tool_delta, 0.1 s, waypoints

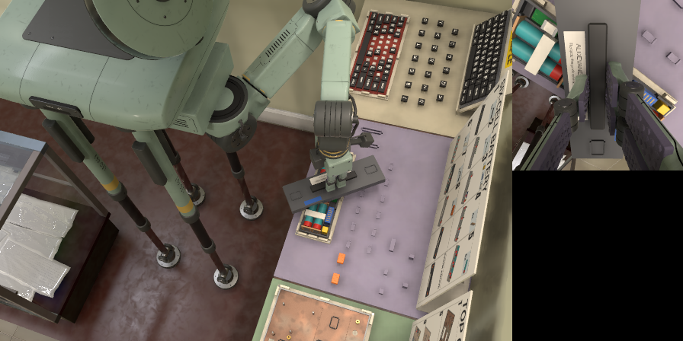R 40 1094 561, 0 100 0, 30 0 -95, 15. Camera 1991, -11 87 47, 99 12 0

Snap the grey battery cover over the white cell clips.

R486498500500499405493
